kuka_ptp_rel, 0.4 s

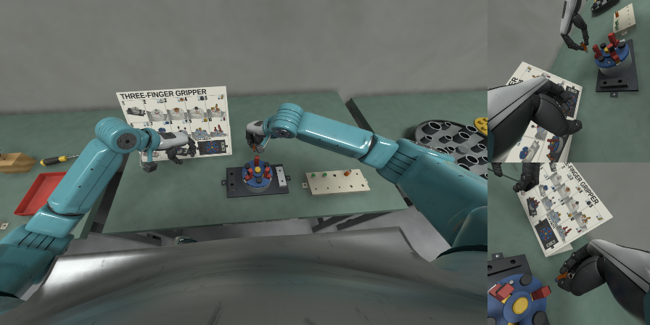R joints 54 33 -70 104 36 -66 39, 473 -76 161, -1 -2 -100, 87 50 -2, 9, tips 15 33 124, 24 55 125, 6 58 125. L joints 23 37 -27 114 49 -74 -6, 432 176 173, 0 0 -100, -71 71 0, 30, tips 15 -24 124, 24 -70 125, 6 -69 125. Torso joints 459. Base. Camera 96 -5 651, 53 -4 -85, -8 -100 0

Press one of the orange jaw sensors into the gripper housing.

R: PTP_REL {A1 1.47, A2 -12.94, A3 -5.61, A4 -11.36, A5 3.39, A6 0.08, A7 -10.16}
R: GRIP(0.0)
R: SET_thumb({thumb_x 0.1, thumb_y 3.4, thumb_z -1.1})
R: SET_middle({middle_x -1.0, middle_y -3.1, middle_z -1.2})
